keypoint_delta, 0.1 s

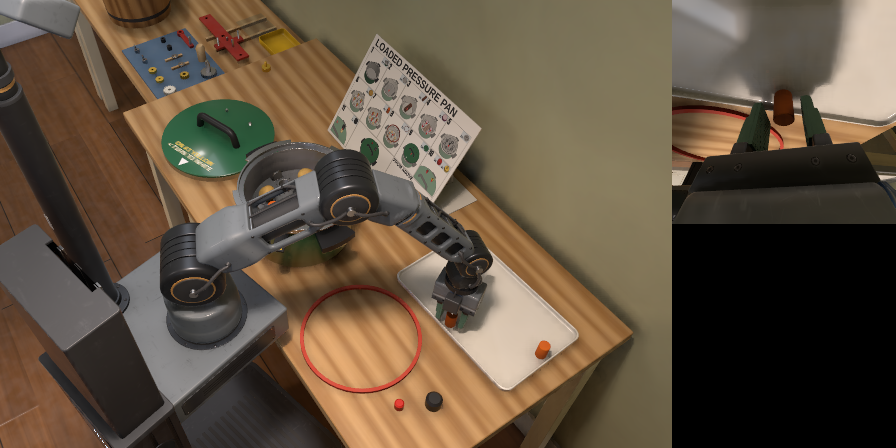R 246 1211 749, -6 99 -11, 87 0 -49, 40. Base. Camera 1254, 0 77 64, 100 0 0

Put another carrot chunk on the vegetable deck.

R500508500520500489481500511 B500500500
